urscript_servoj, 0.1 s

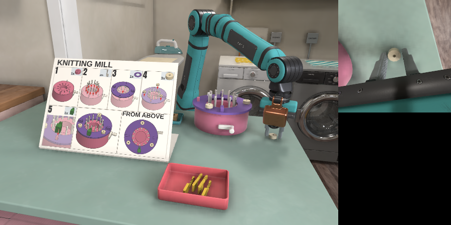R joints -35 11 97 0 72 50, 631 400 20, 0 0 -100, 26 97 0, 32. Camera 1497 212 399, -92 -20 -35, -21 98 1
servoj([-0.6112, 0.1927, 1.6943, 0.0033, 1.2515, 0.8736])
rq_move(181)

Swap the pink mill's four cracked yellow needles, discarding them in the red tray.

servoj([-0.6118, 0.1928, 1.6933, 0.0031, 1.2538, 0.8743])
rq_move(255)
